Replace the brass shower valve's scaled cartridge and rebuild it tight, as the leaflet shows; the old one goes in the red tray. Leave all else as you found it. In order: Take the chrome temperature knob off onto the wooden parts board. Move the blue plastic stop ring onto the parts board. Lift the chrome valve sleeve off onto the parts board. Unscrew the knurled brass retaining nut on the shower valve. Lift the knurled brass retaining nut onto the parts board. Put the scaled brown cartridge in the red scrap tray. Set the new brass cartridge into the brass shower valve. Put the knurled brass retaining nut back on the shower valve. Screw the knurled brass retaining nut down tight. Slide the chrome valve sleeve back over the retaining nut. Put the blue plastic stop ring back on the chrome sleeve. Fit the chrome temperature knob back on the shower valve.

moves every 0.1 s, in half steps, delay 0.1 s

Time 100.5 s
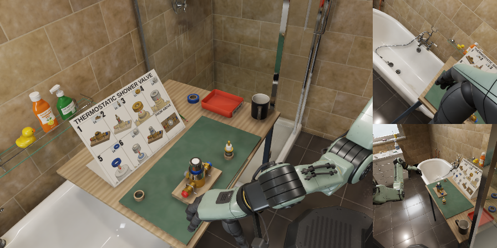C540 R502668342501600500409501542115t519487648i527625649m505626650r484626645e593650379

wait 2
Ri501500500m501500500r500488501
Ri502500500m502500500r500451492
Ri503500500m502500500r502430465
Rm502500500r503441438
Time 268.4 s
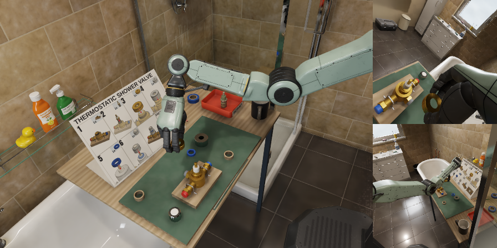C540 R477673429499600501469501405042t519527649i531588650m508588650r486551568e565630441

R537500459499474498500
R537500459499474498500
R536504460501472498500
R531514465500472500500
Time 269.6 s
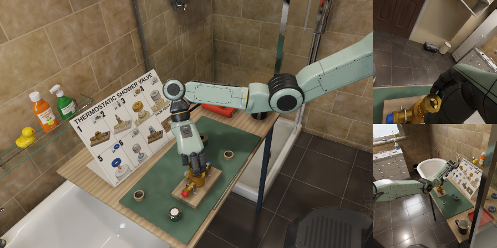C540 R491684414500600500525500403042t519527649i531588650m508588650r486551568e563630433

hold
hold
R500500500
R500502500
R500504500
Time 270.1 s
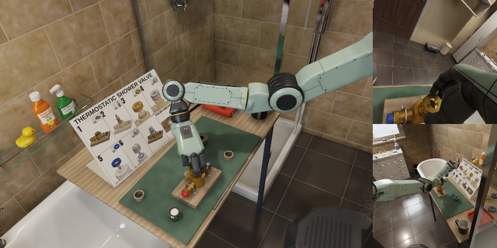C540 R491685414500600500526501404042t519527649i531588650m508588650r486551568e563629432

R500504500
R502506501
R502506501
R500506500
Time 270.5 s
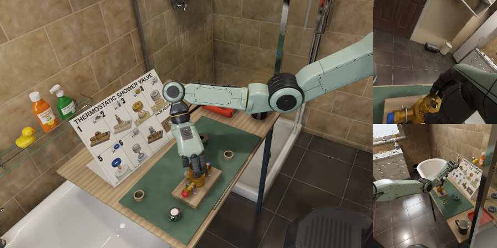C540 R491686414500600501526501403042t519527649i531588650m508588650r486551568e563629432

R500506500
R500506500
R500506500
R500504500
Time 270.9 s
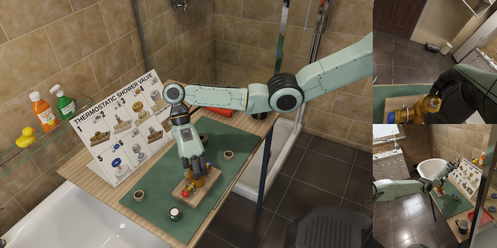C540 R491688414500600500526500403042t519527649i531588650m508588650r486551568e563629432

R500504500
R500506500
hold
R502502501
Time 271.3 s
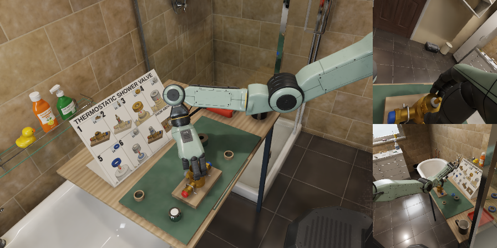C540 R491689414500600500526501403042t519527649i531588650m508588650r486551568e563629432

R502502501
R500504500
hold
R500502500
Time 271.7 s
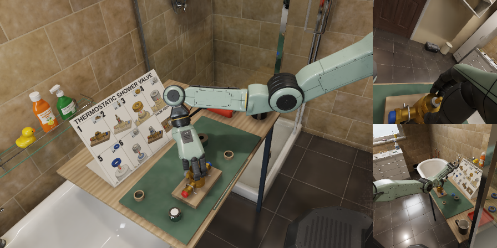C540 R491690414500600501526501403042t519527649i531588650m508588650r486551568e563629433

R500502500
R500504500
hold
R500500500
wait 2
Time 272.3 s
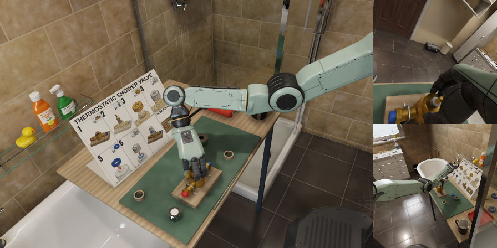C540 R491690414500600500526500403042t519527649i531588650m508588650r486551568e563629433

hold
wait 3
R500500500500506500500
R500500500500516500500
R500500500500528500500
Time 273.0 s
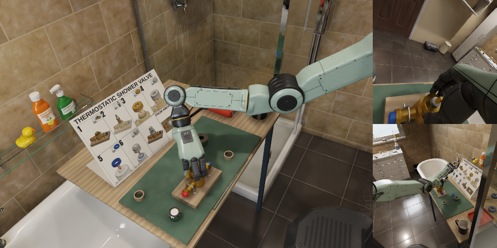C540 R491690414500600500523500403042t519527649i531587650m508588650r486551568e563630433

R500502500500538500500
R502502501500550500500
R502502501500560500500
R502502501499568502500
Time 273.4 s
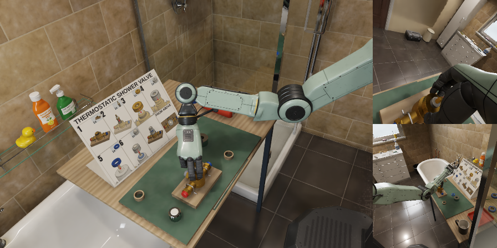C540 R491690414500600501490501401042t519527649i531587650m508588650r486551568e571641433

R502502499499572502500
R502502499500572500500t503516497i499492498r500501500
R502502499500572500500
R501502498500572500500
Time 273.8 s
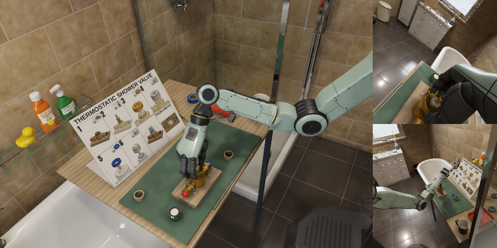C540 R491690414500600500440500420042t519527649i531587650m508588650r486551567e586655431

R502502499500572500500
R502502499502572501500
R502502499502572501500
R501502498502572501500
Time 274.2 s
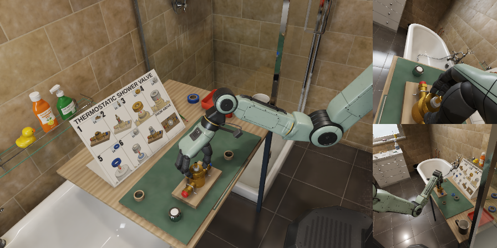C540 R491690414501600500407500464042t519527649i531588650m508588650r486552568e597663426

R501502498502572501500
R501502498500572500500
R501502498501572498500
R501502498502572499500
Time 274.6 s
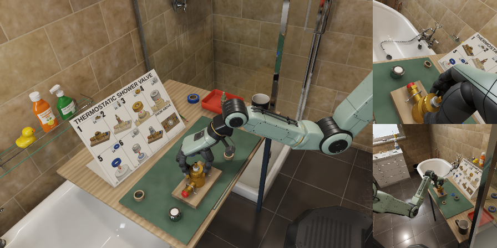C540 R491690414500600499402501519041t520527649i531588650m508588650r486552568e602665419

R501504498502572499500
R501502498502572499500
R499504498502572499500
R499504498502572499500
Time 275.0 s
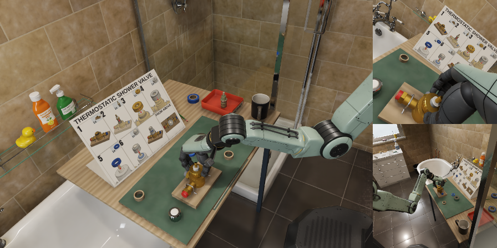C540 R491690414500600499426501567041t520527649i531588650m508588649r486552568e597663413

R499502498501572498500
R499502498501568498500
R499502498501562498500
R501502498501554498500
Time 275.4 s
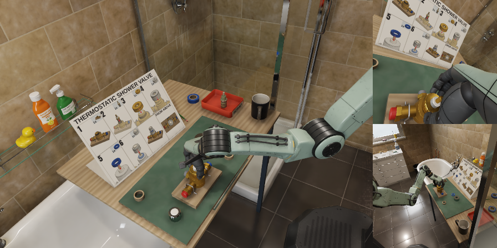C540 R490690415499600499471501596041t520527649i531588650m508588649r486552568e587655406

R501502498501542498500
R501502498501528496500
R500502500501518498500
hold
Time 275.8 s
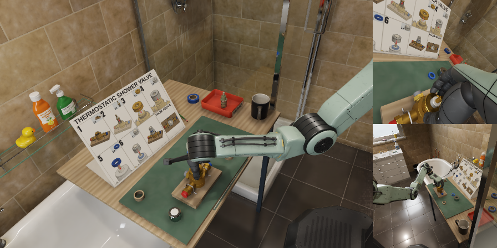C540 R491690415500600500499500600041t520527649i531588650m508588649r486552568e578647404

hold
R500500500500500500500
hold
hold
Rt500516497m501492498
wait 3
R500500500
Rt500515497
Rt500507498i499496499m500496499
Rt500500499i500501500m500500501
Rt500499500m500501500
Ri500501500
Rt500500501i500501500m500501499
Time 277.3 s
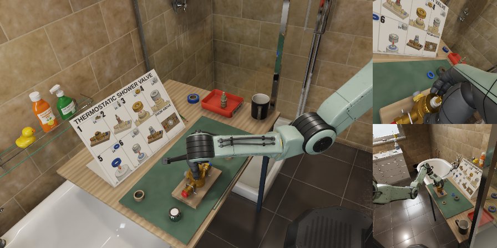C540 R491690415500600500501500600046t520525649i531589650m509589650r486552568e578646404

Rt500499500i500502500m500502500
Rt500496500i500504500m500505500
Rm500504500
Rt500496500i500501500m500502500r500498504
Rm500499500r500497507
R500500500500492500500r500497508
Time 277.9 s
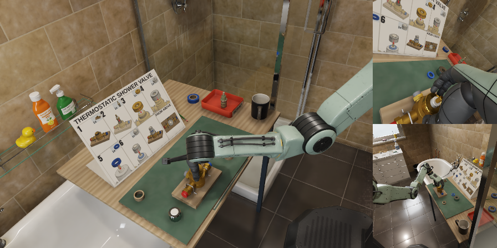C540 R491690415499600500501500600053t520521649i531593650m509594649r486551568e578646404

R500502500501480498500r500499507
R501504498501462498500r500500505
R500502500500442500500
R502500501499430502500
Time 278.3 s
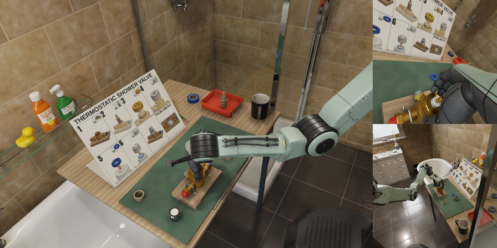C540 R490691414501600500485500599054t520520649i531592650m509592649r486548578e581650404

R501500502499424502500r500500501
R501500502500422500500
R501500502500424500500
R499502502498426501500
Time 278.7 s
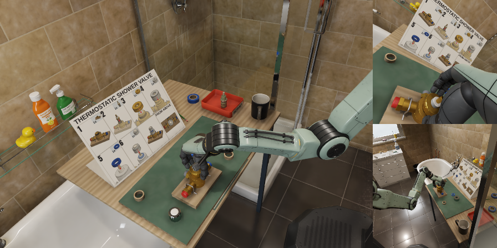C540 R490691414501600500434500575054t520520649i531592650m509592649r486549580e594660410

R500502500498428501500
R500500500498430501500
R499500502498430499500
R499500502498430499500
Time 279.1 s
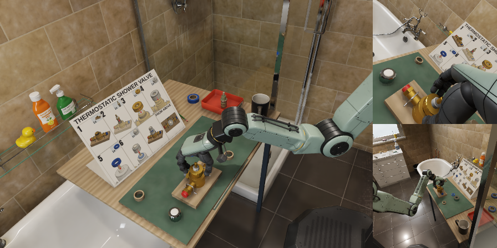C540 R490691414501600501404501528054t520520649i531592650m509592649r486549580e601665417

R499500502498430501500
R499500502498430501500
R499498502498428499500
R499500502498428499500
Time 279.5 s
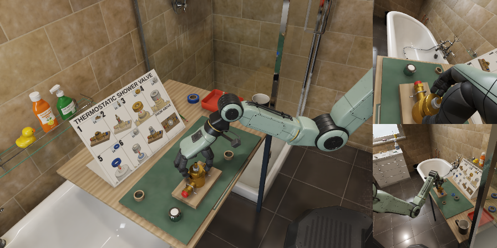C540 R490691414500600501403501474054t520520649i531592650m509592649r486549580e599664423

R498500501498428499500
R499500502499424498500
R499498502499422498500
R500498500497424497500
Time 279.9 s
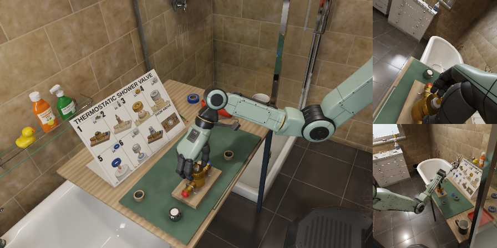C540 R490691414500600502433501426054t520520649i531592650m509592649r486549580e589658429

R500498500499424498500
R499498502498426499500
R500498500498434499500
R502498501499440498500
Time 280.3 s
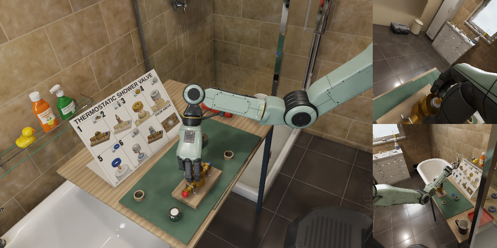C540 R491691414499600501485501401054t520520649i531592650m509592649r486549580e575645433

R502498501501450498500
R500496500500464500500
R500498500500480500500
hold
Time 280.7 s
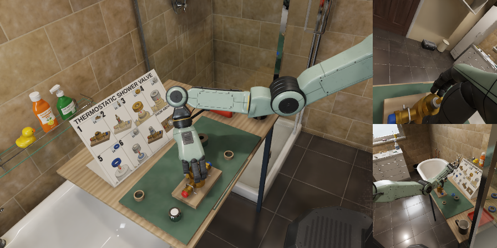C540 R491691414500600500523500403054t520520649i531592650m509592649r486549580e564631432

hold
hold
Rt499502500i500498500m499498500
Rt499505500i500495500m499495500
hold
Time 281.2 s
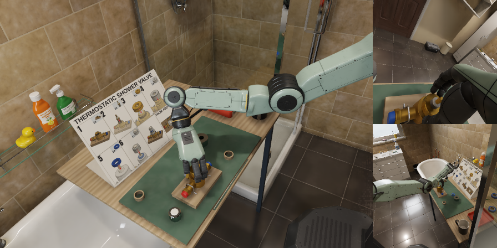C540 R491691414500600500526500403053t520520649i531592650m509592649r486549580e563630432

Rt500505500i500495500m500496500
Rt500499500i500495500m500496500
Ri500495500m500496500
Rt501504499i500499500m500499500
